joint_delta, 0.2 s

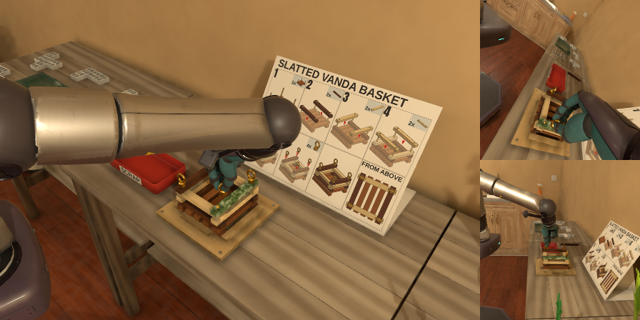R joints 61 44 53 80 4 81 -107, 495 -124 164, 1 5 -100, -3 100 5, 0, tips 14 42 123, 23 55 124, 6 56 125, -10 43 56, -22 41 51. Torso joints 580. Base. Camera 189 -617 672, 46 65 -61, 81 -58 -1

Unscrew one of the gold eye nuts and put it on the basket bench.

R506543470441486508498500t501506498i499497499m499492495r500500500l501499501 B500500500
